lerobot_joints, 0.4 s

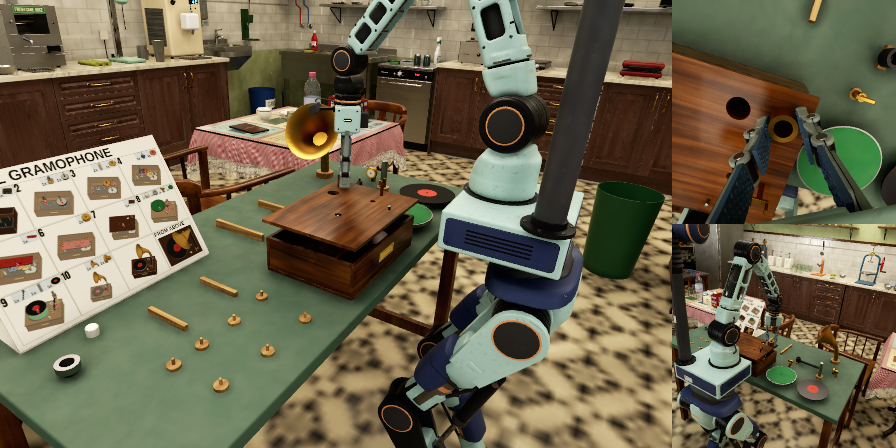R joints 8 17 5 124 0 40 -34, 413 -15 153, -1 2 -100, 52 -85 -3, 31. Torso joints 354. Base. Camera -126 935 530, 46 -78 -42, -85 -52 3
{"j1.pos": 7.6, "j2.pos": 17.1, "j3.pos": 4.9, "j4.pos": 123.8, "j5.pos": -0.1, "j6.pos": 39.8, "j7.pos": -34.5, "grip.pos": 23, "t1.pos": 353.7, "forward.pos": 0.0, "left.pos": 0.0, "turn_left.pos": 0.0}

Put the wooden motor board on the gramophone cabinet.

{"j1.pos": 8.4, "j2.pos": 17.9, "j3.pos": 5.1, "j4.pos": 123.2, "j5.pos": 0.9, "j6.pos": 40.2, "j7.pos": -35.9, "grip.pos": 0, "t1.pos": 353.9, "forward.pos": 0.1, "left.pos": -0.1, "turn_left.pos": 0.0}
